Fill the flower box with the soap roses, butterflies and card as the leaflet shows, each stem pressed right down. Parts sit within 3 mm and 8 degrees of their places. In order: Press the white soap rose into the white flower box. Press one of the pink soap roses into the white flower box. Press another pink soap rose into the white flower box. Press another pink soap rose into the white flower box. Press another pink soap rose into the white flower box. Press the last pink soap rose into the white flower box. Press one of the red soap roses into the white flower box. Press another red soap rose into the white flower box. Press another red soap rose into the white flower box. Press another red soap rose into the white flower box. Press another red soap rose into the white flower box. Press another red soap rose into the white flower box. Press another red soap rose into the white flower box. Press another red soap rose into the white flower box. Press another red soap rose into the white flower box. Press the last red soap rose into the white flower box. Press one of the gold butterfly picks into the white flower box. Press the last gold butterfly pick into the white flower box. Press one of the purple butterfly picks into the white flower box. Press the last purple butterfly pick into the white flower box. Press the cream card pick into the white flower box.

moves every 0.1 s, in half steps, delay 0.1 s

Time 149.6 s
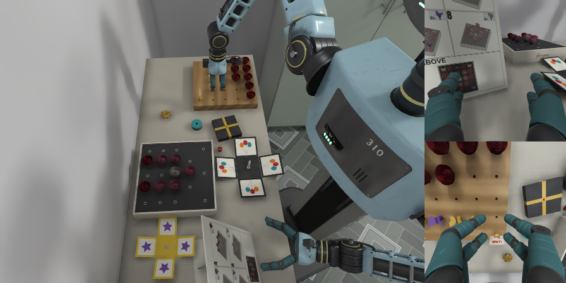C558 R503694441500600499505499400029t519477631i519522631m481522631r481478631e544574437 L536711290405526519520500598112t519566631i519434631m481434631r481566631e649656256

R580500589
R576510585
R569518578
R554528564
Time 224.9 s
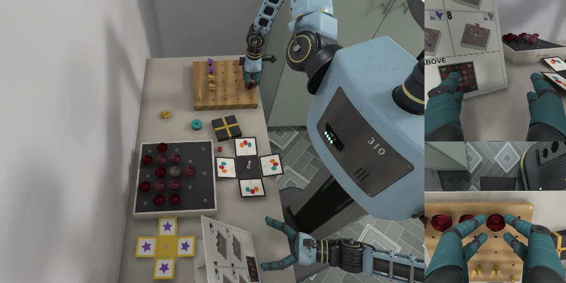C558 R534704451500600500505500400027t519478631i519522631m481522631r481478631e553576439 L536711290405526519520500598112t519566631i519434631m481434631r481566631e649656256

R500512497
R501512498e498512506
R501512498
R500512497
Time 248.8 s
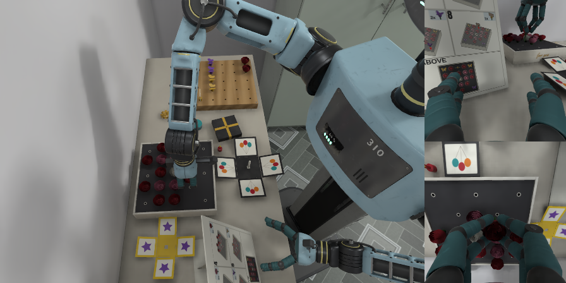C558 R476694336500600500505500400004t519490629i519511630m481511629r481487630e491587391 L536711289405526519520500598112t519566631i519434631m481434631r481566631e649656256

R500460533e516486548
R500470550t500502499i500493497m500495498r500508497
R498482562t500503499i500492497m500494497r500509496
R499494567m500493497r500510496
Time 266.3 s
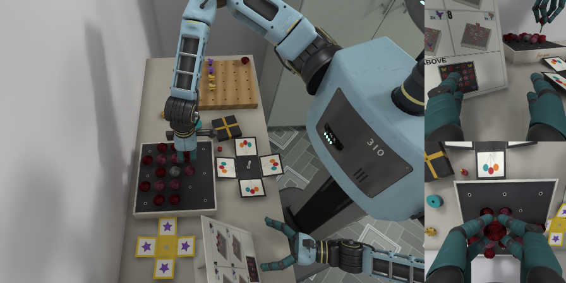C558 R475686351500600501504501400006t519489630i519512630m481514630r481487630e498582407 L536711289405526519520500598112t519566631i519434631m481434631r481566631e649656256

R502524408
R502534438
R501542466e479528461
R501538486
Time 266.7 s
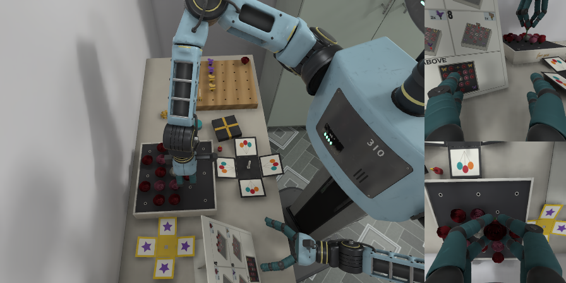C558 R476691336500600501504501400006t519489630i519512630m481514630r481487630e492584391 L536711289405526519520500598112t519566631i519434631m481434631r481566631e649656256

R500530497
R502518501
hold
hold
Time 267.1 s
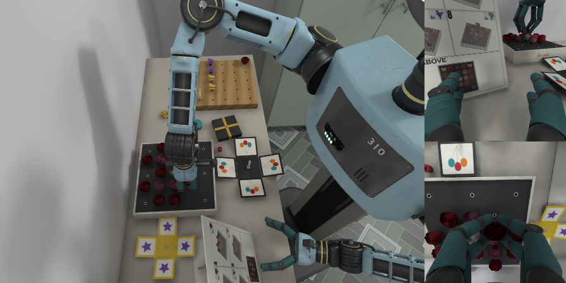C558 R476696335500600500504500400006t519489630i519512630m481514630r481487630e490588388 L536711289405526519520500598112t519566631i519434631m481434631r481566631e648655256

hold
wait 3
R502498504
hold
hold
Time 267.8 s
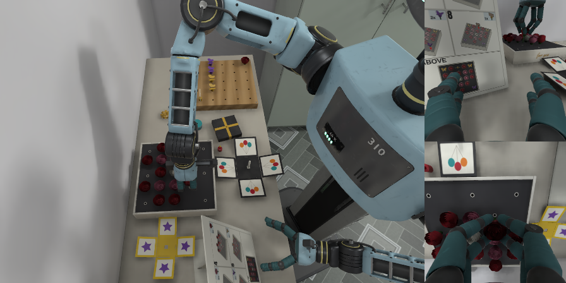C558 R476696335500600500505500400006t519489630i519512630m481514630r481487630e490588388 L536711289405526519520500598112t519566631i519434631m481434631r481566631e648655256

hold
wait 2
R502498501e503508510 L502498501e506506502
Re505512514 Le511512506
Re508516516 Le516518509
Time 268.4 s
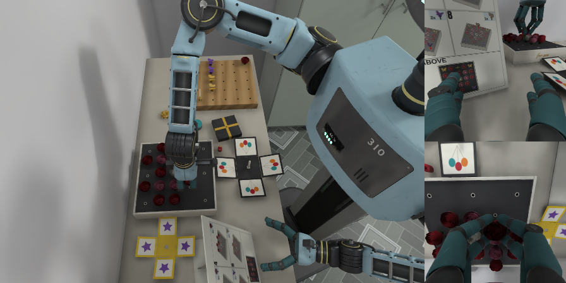C558 R476696335500600500505500400006t519489630i519512630m481514630r481487630e490588389 L536711289405526519520500598112t519566631i519434631m481434631r481566631e648655256

R503496500e511518516 Le517520511
Re511522516 Le519524512
Re512524517 Le519526512
R502500501e512526517 Le520526513
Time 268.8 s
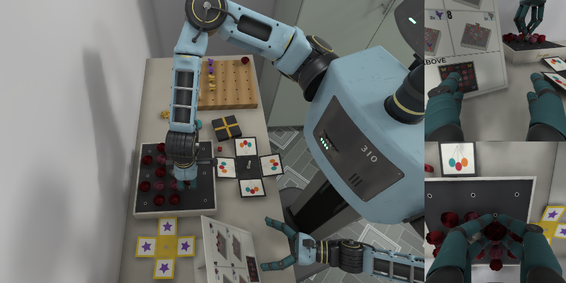C558 R476696335500600500504500400006t519489630i519512630m481514630r481487630e491591391 L536711289405526519520500598112t519566631i519434631m481434631r481566631e651659257

Re511524516 Le517526513
Re510522513 Le514522511
R503500500e508518509 Le510518510
R503502500 L501500498
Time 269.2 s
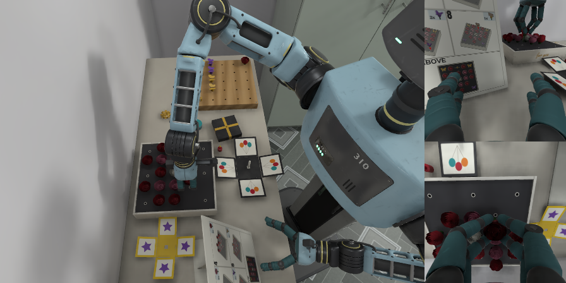C558 R476696335500600500505500400006t519489630i519511630m481514630r481487630e494596395 L536711289405526519520500598112t519566631i519434631m481434631r481566631e655664260

R503502500
hold
hold
hold
R503500500
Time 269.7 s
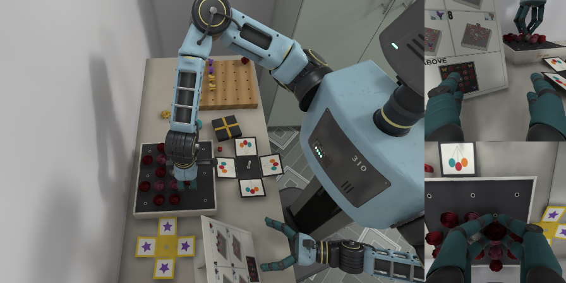C558 R476696335500600500505500400006t519489630i519511630m481514630r481487630e494597395 L536711289405526519520500598112t519566631i519434631m481434631r481566631e655664260

R504504498
R504506498 L502500501
R503508500
R502508501
R502508501
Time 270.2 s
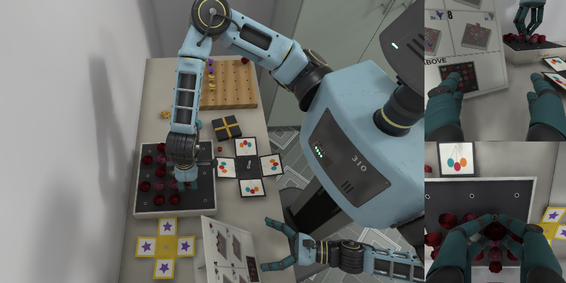C558 R476697335500600500505500400006t519489630i519511630m481514630r481487630e494597394 L536711289405526519520500598112t519566631i519434631m481434631r481566631e655665260

R502508501
R502508501
R502508501
R501508498
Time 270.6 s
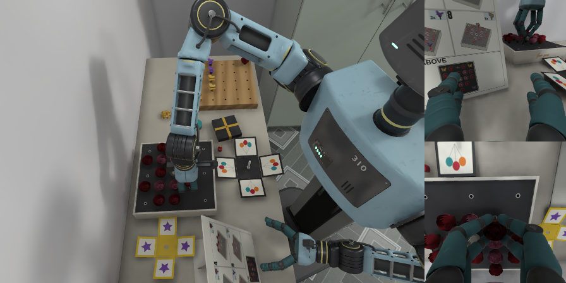C558 R476699335500600500505500400006t519489630i519511630m481514630r481487630e493598394 L536711289405526519520500598112t519566631i519434631m481434631r481566631e655665260

R501508498
R501510498
R502512501
R502514501
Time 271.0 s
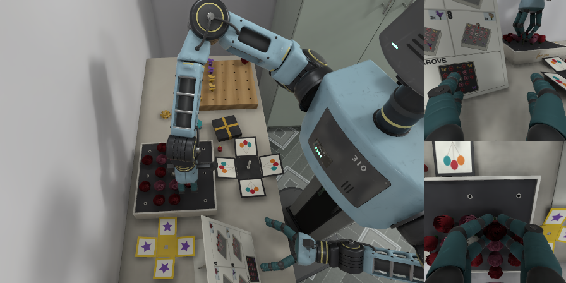C558 R476701335500600500505500400006t519489630i519511630m481514630r481487630e493599392 L536711289405526519520500598112t519566631i519434631m481434631r481566631e655665260

R502514501
R502514501
R502514501
R502514501
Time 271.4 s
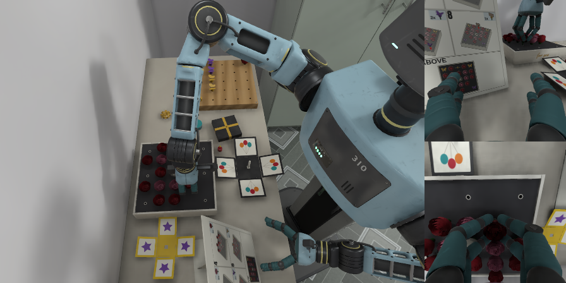C558 R476703335500600500505500400006t519489630i519511630m481514630r481487630e492600392 L536711289405526519520500598112t519566631i519434631m481434631r481566631e655665260

R502512501
R502510501
R502508501
R500508500
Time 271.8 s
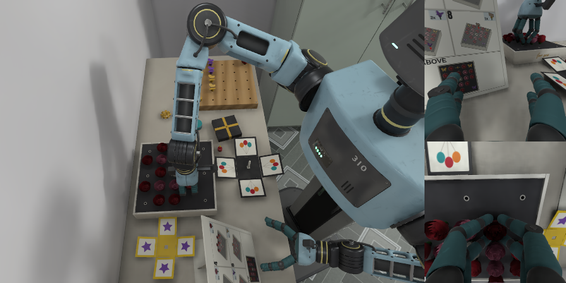C558 R476705335500600500505500400005t519489630i519511630m481514630r481487630e491601391 L536711289405526519520500598112t519566631i519434631m481434631r481566631e655665260

R500508500
R498510499
R500512500
R500500500
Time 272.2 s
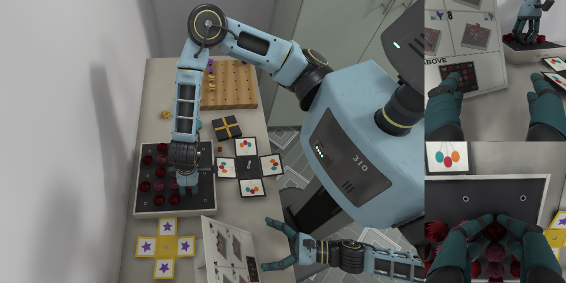C558 R476706335500600500505500400005t519489630i519511629m481513629r481487630e491601390 L536711289405526519520500598112t519566631i519434631m481434631r481566631e655665260

hold
hold
hold
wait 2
Rt499504498i500493497m500493497r500509496
